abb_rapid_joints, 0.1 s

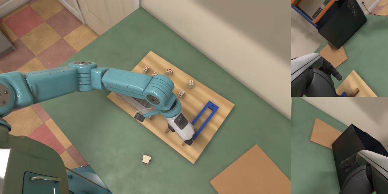R joints 26 3 -32 117 -7 -100 30, 465 -81 917, 0 0 -100, 100 0 0, 96, tips 15 -12 123, 21 106 124, 4 106 125. L joints 35 36 -24 103 54 -76 -17, 516 221 916, 5 4 -100, -69 72 0, 27, tips 15 -18 125, 15 -76 126, 6 -43 74. Torso joints 329. Base. Camera 413 34 1655, -1 41 -91, 100 -4 -3
T_ROB_R: MoveAbsJ [25.7,2.8,-32.0,116.7,-7.0,-100.2,30.2], vmax, fine, tool0;
T_ROB_R: g_MoveTo 96.0;
T_ROB_R: Set_thumb [15.0,-11.9,123.1];
T_ROB_R: Set_index [21.2,105.6,124.3];
T_ROB_R: Set_middle [4.0,106.2,125.3];
T_ROB_L: MoveAbsJ [35.4,36.4,-24.1,102.9,54.3,-75.9,-17.4], vmax, fine, tool0;
T_ROB_L: g_MoveTo 27.1;
T_ROB_L: Set_thumb [14.8,-17.7,124.8];
T_ROB_L: Set_index [15.1,-76.2,125.5];
T_ROB_L: Set_middle [6.5,-43.4,74.1];
Set_torso [329.0];
Set_base [0.0,0.0,0.0];

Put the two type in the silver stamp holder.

T_ROB_L: MoveAbsJ [31.7,35.1,-28.4,114.5,38.1,-77.9,-5.1], vmax, fine, tool0;
T_ROB_L: g_MoveTo 29.7;
T_ROB_L: Set_thumb [14.8,-15.7,124.8];
T_ROB_L: Set_index [15.0,-77.7,125.5];
T_ROB_L: Set_middle [6.4,-43.7,73.8];
